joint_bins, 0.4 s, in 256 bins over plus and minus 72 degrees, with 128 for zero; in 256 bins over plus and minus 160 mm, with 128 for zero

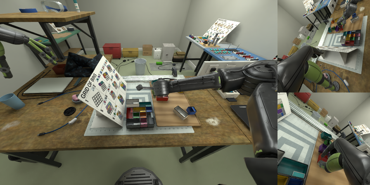R joints 103 32 -116 111 45 -73 101, 538 -126 97, 15 -6 -99, 98 -15 16, 3, tips 15 33 124, 16 60 126, 7 43 74, -10 40 66, -22 39 60. L joints 95 67 -43 96 108 -105 -7, 396 337 387, 0 0 -100, -69 72 0, 96, tips 15 12 123, 21 -106 124, 4 -106 125, -13 -107 122, -28 -104 102. Torso joints 467. Base. Camera 106 -1 540, 72 -3 -69, -4 -100 0

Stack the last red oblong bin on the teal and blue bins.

125 141 123 123 121 143 122 9 128 128 128 128 128 128 128 128 128 128 128 128 128 128 128 128 128 128 128 128 128 128 255 128 128 128 128 128 128 128 128 128 128 128 128 128 128 128 128 128 128 128
